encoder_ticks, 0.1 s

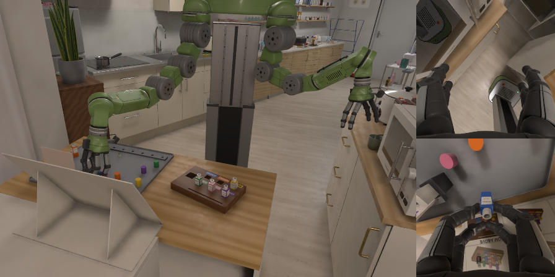R joints 29 40 15 42 149 98 63, 637 -512 93, 22 -14 -97, 53 85 0, 16, tips 19 -14 147, 18 18 146, -18 5 144, -18 -6 143. L joints 45 -17 85 59 66 -155 137, 391 509 254, 15 15 -98, 46 -89 -6, 126, tips 18 74 147, 18 -74 147, -18 -74 147, -18 74 147. Torso joints 807. Base. Camera 1491 -75 672, -90 -3 -43, -5 100 4
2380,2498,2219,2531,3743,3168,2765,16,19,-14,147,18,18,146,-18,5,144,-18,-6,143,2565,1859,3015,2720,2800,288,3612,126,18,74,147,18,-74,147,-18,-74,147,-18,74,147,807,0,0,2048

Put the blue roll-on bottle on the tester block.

2379,2495,2225,2534,3739,3176,2762,1,19,3,140,18,-5,136,-18,-10,135,-18,9,136,2566,1859,3015,2720,2800,288,3612,126,18,74,147,18,-74,147,-18,-74,147,-18,74,147,807,0,0,2048
